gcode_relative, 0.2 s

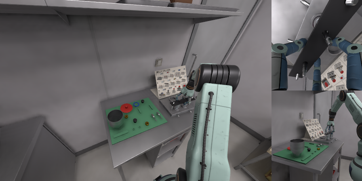R 356 -473 118, 11 -1 -99, 98 -17 11, 56, tips 0 -32 147, 32 20 147, -32 20 147. Base. Camera 48 167 665, 70 -39 -60, -49 -87 0

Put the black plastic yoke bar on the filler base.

G91 G1 X0.0 Y0.1 Z-0.5 A0.0 B0.0 C0.0 S55.2
M100 (thumb) 0.0 -15.4 4.2
M100 (index) 4.2 8.0 1.5
M100 (middle) -6.3 10.5 2.5
